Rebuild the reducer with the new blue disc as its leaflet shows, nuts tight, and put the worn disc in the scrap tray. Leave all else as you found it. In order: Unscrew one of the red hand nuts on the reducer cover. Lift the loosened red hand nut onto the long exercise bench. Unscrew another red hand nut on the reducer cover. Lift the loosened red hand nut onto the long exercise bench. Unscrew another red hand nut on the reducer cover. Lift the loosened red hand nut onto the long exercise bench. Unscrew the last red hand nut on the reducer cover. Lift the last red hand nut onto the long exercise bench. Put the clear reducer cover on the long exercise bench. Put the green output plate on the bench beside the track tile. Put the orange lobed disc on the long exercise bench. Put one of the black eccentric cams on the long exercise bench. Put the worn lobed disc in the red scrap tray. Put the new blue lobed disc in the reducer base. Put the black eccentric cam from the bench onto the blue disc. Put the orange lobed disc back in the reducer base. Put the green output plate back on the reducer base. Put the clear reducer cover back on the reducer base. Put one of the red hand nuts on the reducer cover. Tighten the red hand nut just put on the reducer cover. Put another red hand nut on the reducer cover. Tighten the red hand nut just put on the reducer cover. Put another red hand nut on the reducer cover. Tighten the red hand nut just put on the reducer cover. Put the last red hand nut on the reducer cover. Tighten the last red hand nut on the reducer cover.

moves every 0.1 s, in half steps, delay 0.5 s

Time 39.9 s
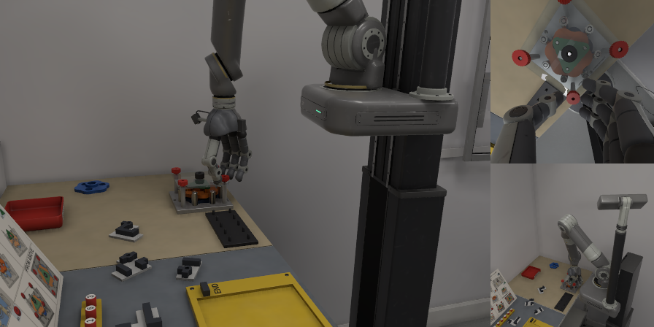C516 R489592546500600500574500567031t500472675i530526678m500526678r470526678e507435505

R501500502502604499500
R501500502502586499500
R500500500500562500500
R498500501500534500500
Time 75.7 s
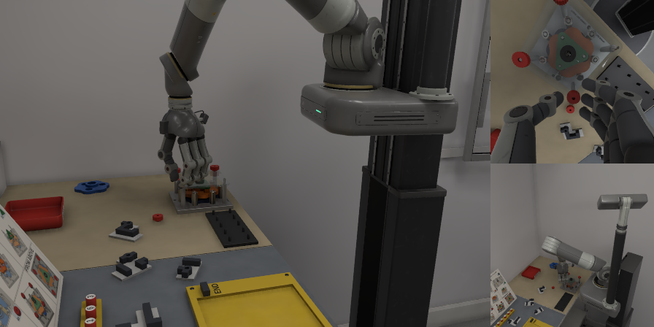C516 R462592539500600500579500439031t500472675i530525678m500527678r470525678e504460475

R498502501500450500500t500504497i500502499m500497497r500502499
R500500500500422500500t500508496i500497499m500494498r500497499
R500500500500402500500i500497499r500497499
R500500500500394500500t500508497i500496499m500492498r500496499
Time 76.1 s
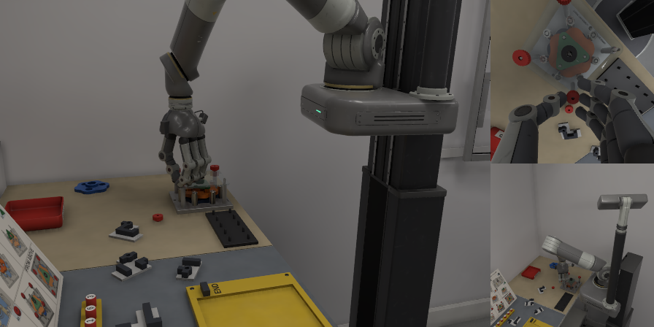C516 R462592538500600500582500443021t500478676i530517678m500522679r470517678e504459475

R502498499500390500500t500507498
R502498499500388500500
R502498499500386500500t500507498
R503498500500386500500i500499500
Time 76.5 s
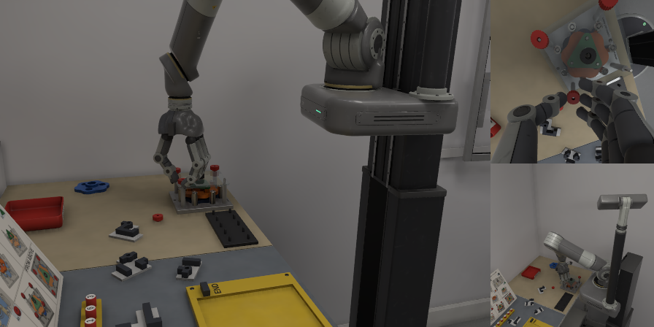C516 R462592538500600500599500486021t500479674i530519677m500523678r470519677e504455480

R503500500500386500500m500491498r500499500
R501500502500384500500
R501498502499384498500t500508498
R501500502499386498500i500499500e498480552
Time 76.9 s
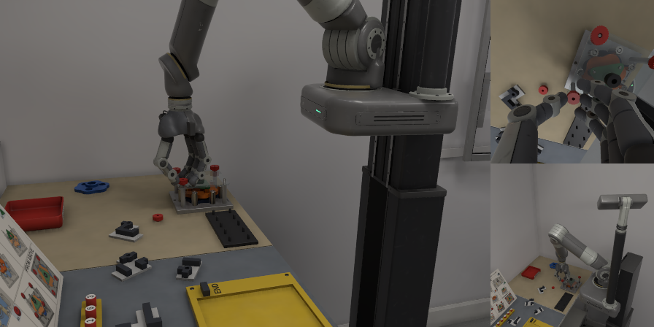C516 R462592538500600500576500565020t500479674i530516676m500523678r470516676e503446491

R501500502500386500500r500499500
R501500502498386501500t500509497m500491498
R501500502499386498500i500499500
R500500503499386498500m500490497r500499500
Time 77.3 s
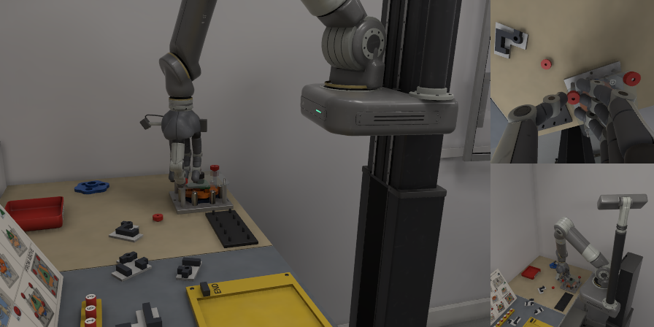C516 R462592538500600501486500599020t500479675i530515676m500523678r470515676e503438506

R500500503499386498500
R500500503500386500500
R498500501500386500500
R498500501499386498500
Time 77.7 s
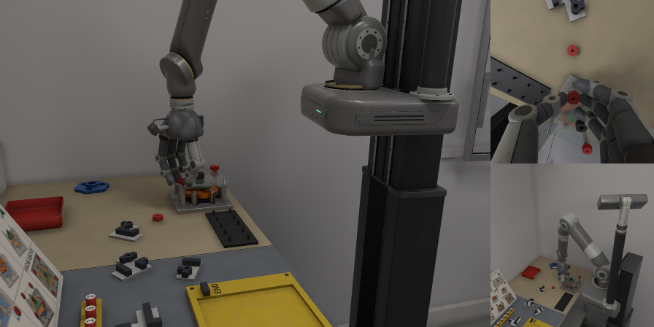C516 R463592538500600500415500553020t500480675i530514676m500523679r470514676e503434518

R498502501499386498500
R498500501500386500500
R498500501500386500500e500500534
R498502501500386500500
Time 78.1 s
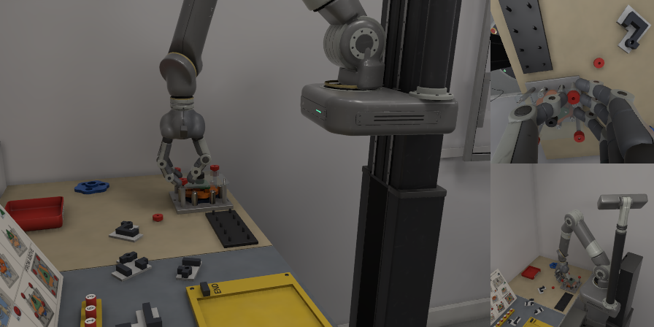C516 R463592538500600500405500467020t500480675i530514676m500523678r470514676e503432529

R497500500500386500500
R499500498500386500500
R499500498500386500500
R499500498499386498500
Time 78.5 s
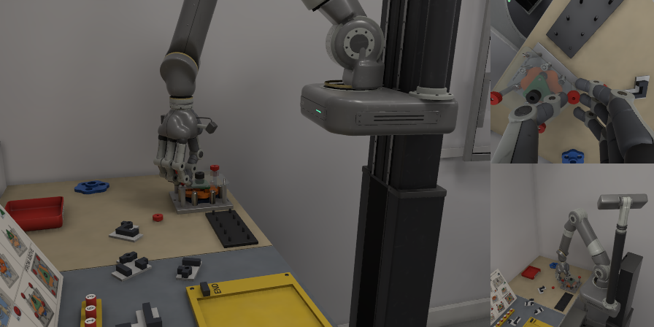C516 R462592539500600500466500406020t500480675i530514676m500523678r470514676e503432538

R500502500499386498500
R500502500500386500500e502508536
R500500497500388500500i500499500m500488497
R500500497500410500500
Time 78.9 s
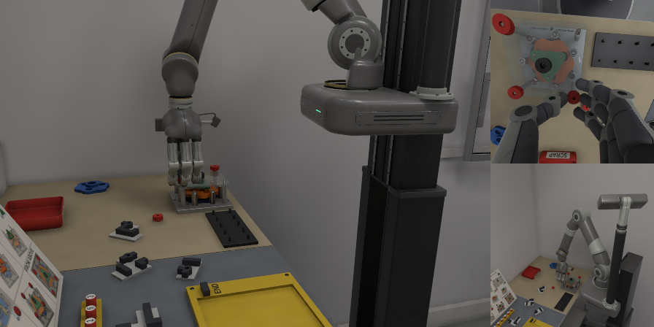C516 R462592539500600500541500409020t500480675i530514676m500523678r470514676e503433544

R500500500500440500500
R500492500500468500500
R500482500500492500500
R500466500500534500500e525482507
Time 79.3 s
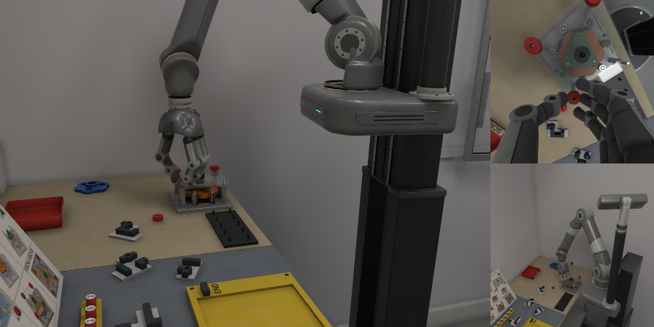C516 R462592538500600500599500484020t500480675i530514676m500523679r470514676e504435556

R498456501500576500500
R486460499498598501500
R468472496500608500500
R452486494500612500500
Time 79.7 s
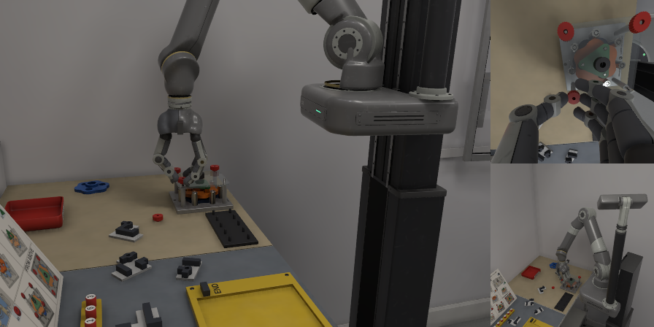C516 R462590538500600500599500514020t500480675i530513676m500523679r470514676e504435559

R444494496500614500500
R442500494500612500500
R445504495500612500500
R451512495500612500500
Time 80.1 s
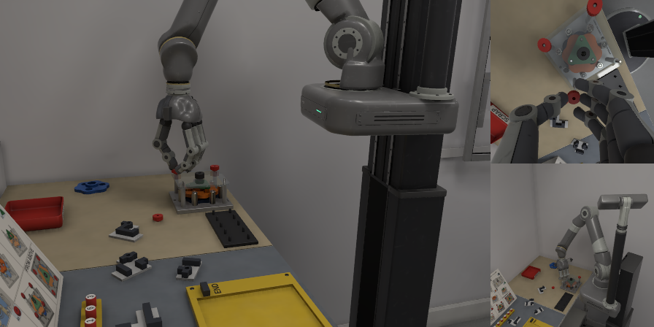C516 R460582538500600500590500456020t500481675i530513676m500523679r470514676e510430557

R458520497500612500500
R469528498501612502500
R477536498501614502500
R485544497501614502500
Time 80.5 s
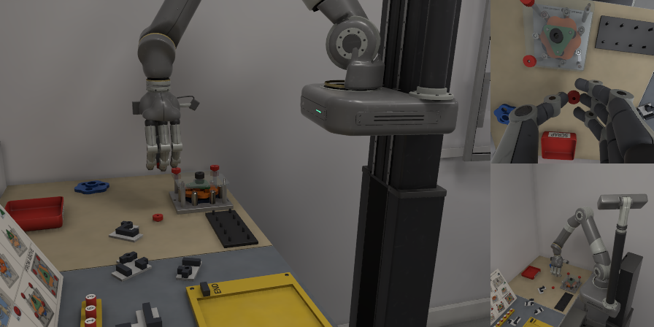C516 R446581537500600500514500401020t500481675i530513676m500523679r470514676e504433547

R493554498500612500500t500507498m500487496r500499500
R497558500501612502500
R501560502501612502500e470540450
R503560500500582503500
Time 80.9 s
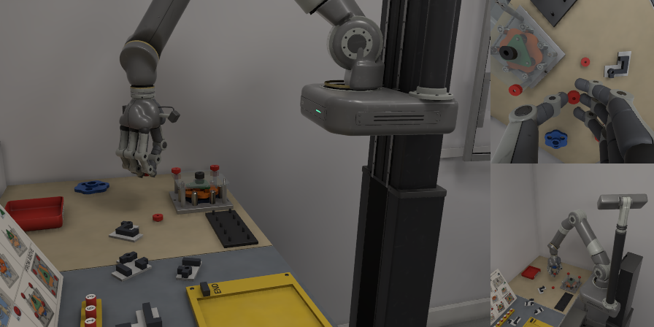C516 R438587536501600500433500426020t500481675i530513676m500523679r470514676e496438538

R500558500500542503500
R500544503500516500500
R500526500
R502512499
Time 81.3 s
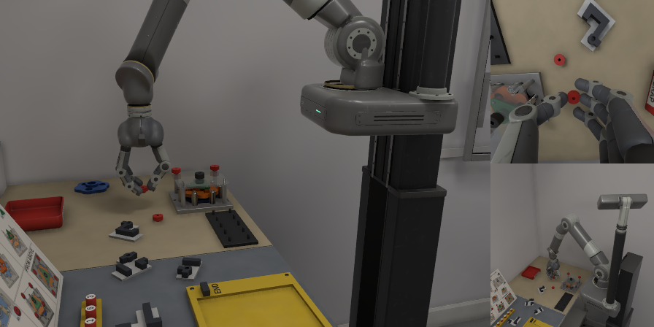C516 R437600536501600500400501503020t500480675i530513676m500523679r470513676e489447527

hold
hold
Rt500505498m500491497
R500498500t500501500m500498500
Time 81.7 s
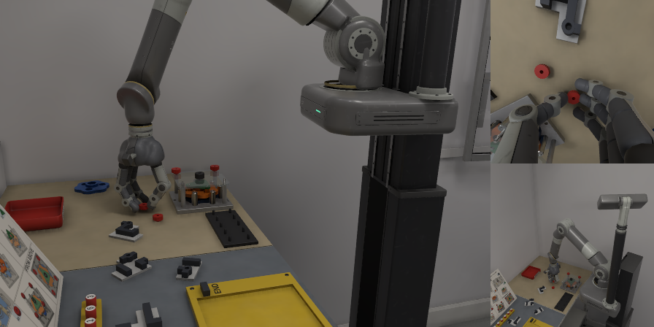C516 R437609536501600500403501523020t500480675i530513676m500523679r470513676e484453526

Rt500499500i500501500m500501500r500501500
R500496500t500498500i500503500m500502500r500503500
R500486500t500496499i500504500m500503499r500504500
R500470500t500494500i500508501m500505500r500508501
R500446500t500493500i500510501m500505499r500510501
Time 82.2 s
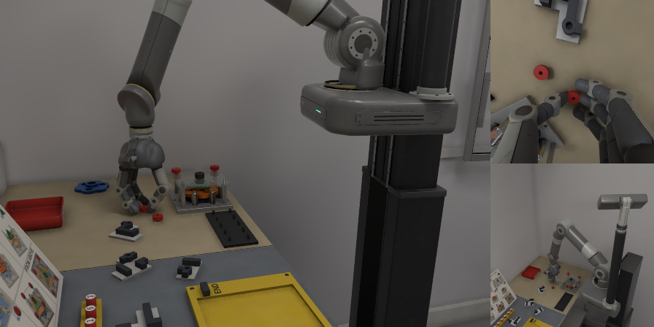C516 R437610536501600500403501523020t500480675i530513676m500523679r470513676e484454526

R501424502500506500500i500509502m500501500r500509502
R505414509500534500500i500507501m500499499r500507501
R510418518500564500500t500498501
R514438522500590500500
